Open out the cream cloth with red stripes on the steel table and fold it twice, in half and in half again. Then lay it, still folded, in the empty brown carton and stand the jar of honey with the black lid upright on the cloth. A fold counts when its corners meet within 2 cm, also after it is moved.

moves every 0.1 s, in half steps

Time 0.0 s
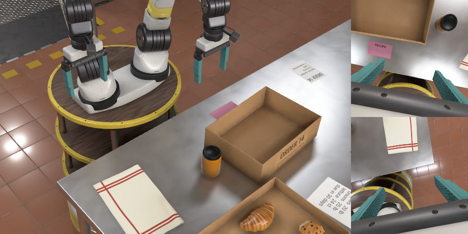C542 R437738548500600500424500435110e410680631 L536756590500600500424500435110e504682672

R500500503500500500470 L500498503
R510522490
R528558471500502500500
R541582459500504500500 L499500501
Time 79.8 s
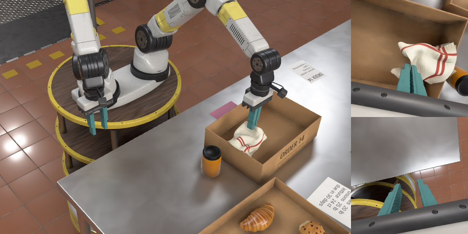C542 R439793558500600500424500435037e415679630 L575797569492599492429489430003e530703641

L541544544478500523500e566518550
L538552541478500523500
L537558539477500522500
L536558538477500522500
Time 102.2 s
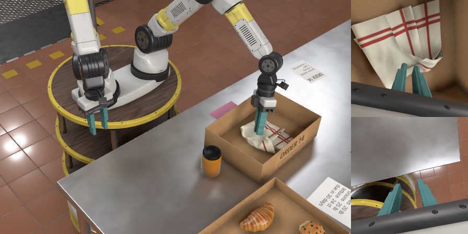C542 R440793558500600500424500435037e415679630 L584815580492595471521473406014e534701649

L500504508531438498500
L500504508533436500500
L498504507530440500500
L497516506521458499500
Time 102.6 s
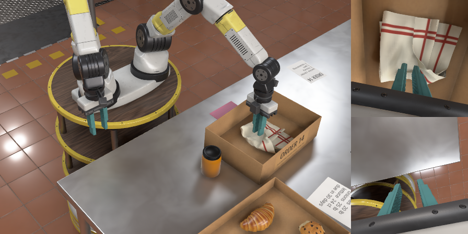C542 R440793558500600500424500435037e415679630 L584816582501600492562493422014e524704635

L496526504513476499500
L497528503506488500500
L499524501
L500520503
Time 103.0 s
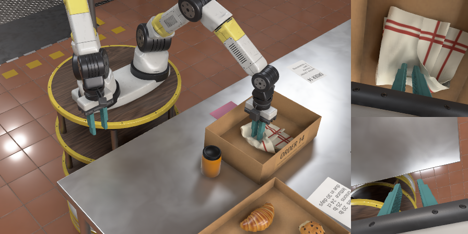C542 R440793558500600500424500435037e415679630 L583822582502600499571498429014e523707630

L499514501
L499506501
hold
hold
L503502497499500499540
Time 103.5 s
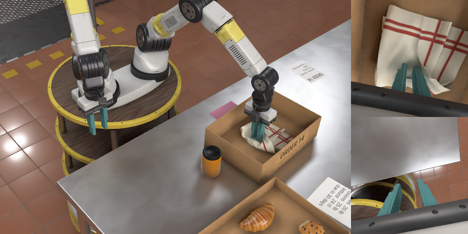C542 R440793558500600500424500435037e415679630 L583824582502600498571498429014e524708629

L507502493499500499540
L513502488500500500540
L517502484500500500540
L513502488500500500527
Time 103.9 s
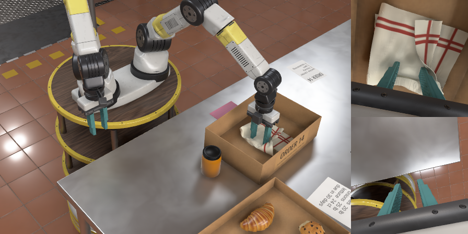C542 R440793558500600500424500435037e415679630 L586824579502600498571497429054e525710627

L510502493
hold
hold
hold
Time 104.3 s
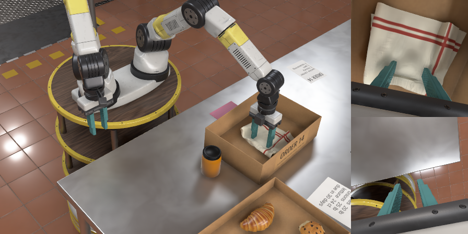C542 R440793558500600500424500435037e415679630 L587824578502600499571498429062e526712626

hold
hold
L499480501
L497460500500504500500
L496460498500522500500
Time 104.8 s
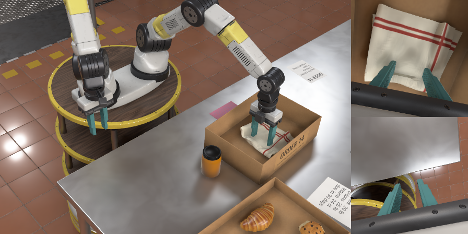C542 R440793558500600500424500435037e415679630 L587820577502600499570498428062e525710628

L494472497500542500500
L493482496500558500500
L490486495500568500500
L490488495500572500500
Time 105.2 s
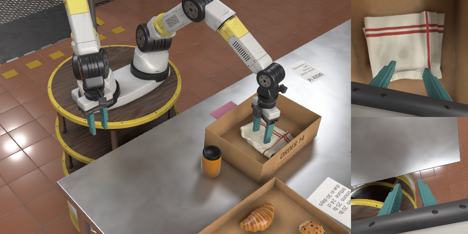C542 R440793558500600500424500435037e415679630 L586815576501600498536498407062e526708631

L492490494500572500500
L492492494503572500500
L490490495503572500500
L489490494500572500500
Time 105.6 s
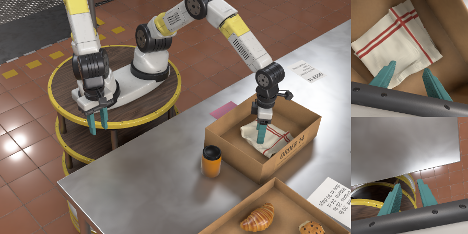C542 R440793558500600500424500435037e415679630 L584813575500600499481499402062e529708634

L489490494500572500500
L490490495501572501500
L492492494501568501500
L494494497500542500500
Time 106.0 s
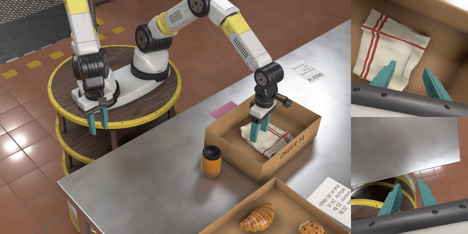C542 R440793558500600500424500435037e415679630 L582812573500600500433500425062e532708636

hold
hold
hold
L499512501500500500482
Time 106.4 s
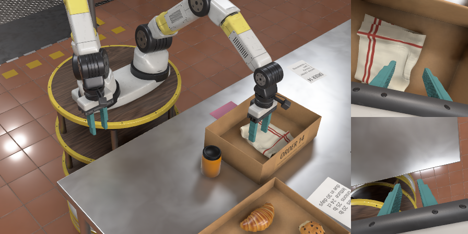C542 R440793558500600500424500435037e415679630 L582811573500600500429500430062e532708636

L499526501
L496530501
L496530501
L497530500
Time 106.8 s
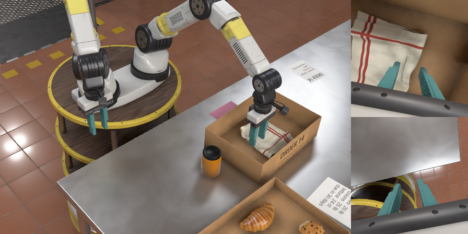C542 R440793558500600500424500435037e415679630 L581818572500600500429500430044e533710635

L499526501
L499520501
L497518500
hold
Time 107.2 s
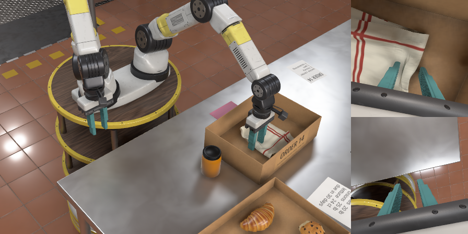C542 R440793558500600500424500435037e415679630 L581823572500600500429500430044e534712633

L499502501
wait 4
L499498501500500500471
L497498500
L494498497
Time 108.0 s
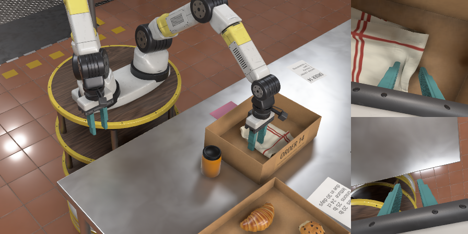C542 R440793558500600500424500435037e415679630 L581823572500600500429500430044e534712633

L494498497
L496498498
L497498500
hold
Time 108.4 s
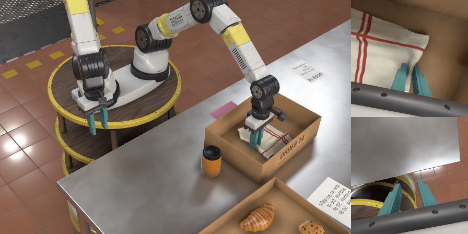C542 R440793558500600500424500435037e415679630 L580823571500600500429500430015e533712632

hold
hold
L499500501500500500492
L499498501500500500492
L499498501500500500492
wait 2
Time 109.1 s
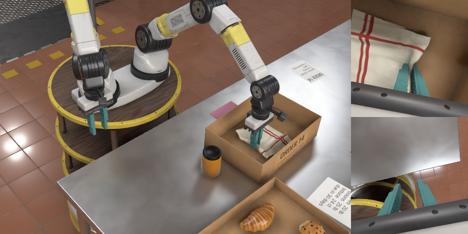C542 R440793558500600500424500435037e415679630 L580823571500600500429500430009e533712632

hold
hold
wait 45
L499498501
L499496501
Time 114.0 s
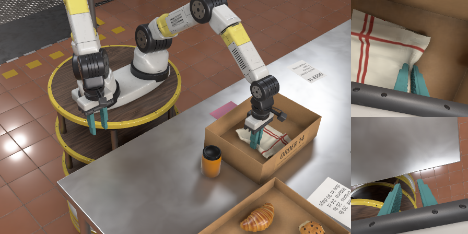C542 R440793558500600500424500435037e415679630 L580823571500600500429500430009e533712632

hold
hold
L500498503
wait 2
L496494498
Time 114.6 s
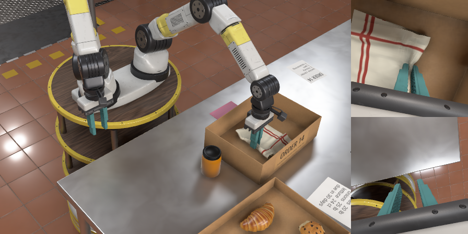C542 R440793558500600500424500435037e415679630 L580823571500600500429500430009e533712632

L492488494
L489484494
L490486495
L494492497
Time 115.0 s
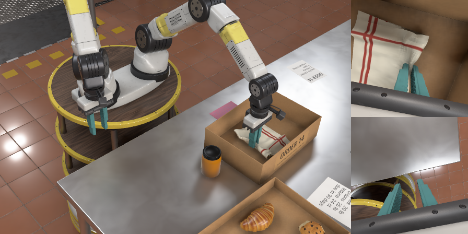C542 R440793558500600500424500435037e415679630 L578820569500600500429500430009e532711632

hold
hold
hold
L492500497
L485502490
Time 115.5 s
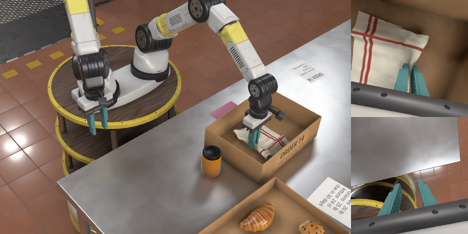C542 R440793558500600500424500435037e415679630 L577820568500600500429500430009e532711632

L483504485
L485502487
L490500493
L496498498
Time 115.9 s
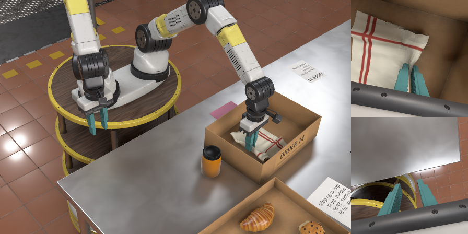C542 R440793558500600500424500435037e415679630 L575821566500600500429500430009e530712630

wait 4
L500498503
hold
hold
L499500501499500499525
L496502498
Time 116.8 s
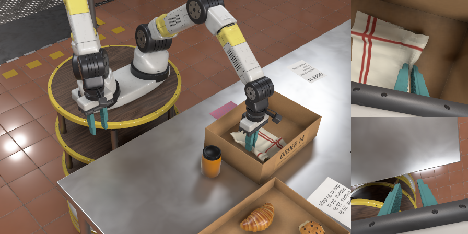C542 R440793558500600500424500435037e415679630 L575821566500600500429500430009e530711630

L493502496
L490502493
L489500491
L486500491
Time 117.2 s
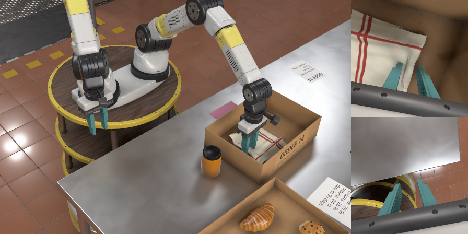C542 R440793558500600500424500435037e415679630 L573821564500600500429500430034e529712629

L486502491
L488502493
L490500493
L492500494
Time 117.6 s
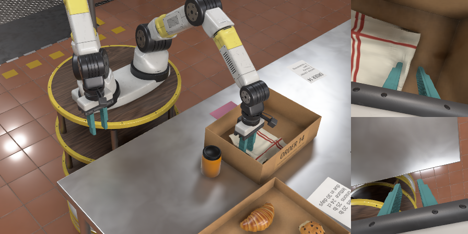C542 R440793558500600500424500435037e415679630 L570822561500600500429500430034e528712628

L494500497
hold
hold
hold
L511472506500500500480
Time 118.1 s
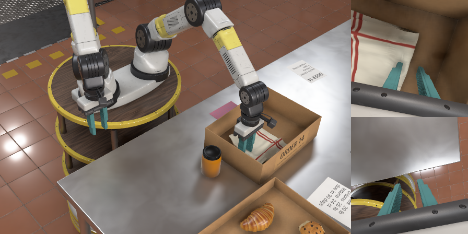C542 R440793558500600500424500435037e415679630 L570822561500600500429500430034e528713627

L527452511499500501500
L546460517496500504500
L557482523493500510500
L561494525491500511500
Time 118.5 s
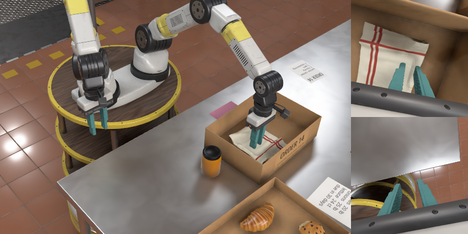C542 R440793558500600500424500435037e415679630 L581815565495600496429494430014e533712632

L561498525490500510500
L561498525491500508500
L561496525491500508500
L560496523491500508500
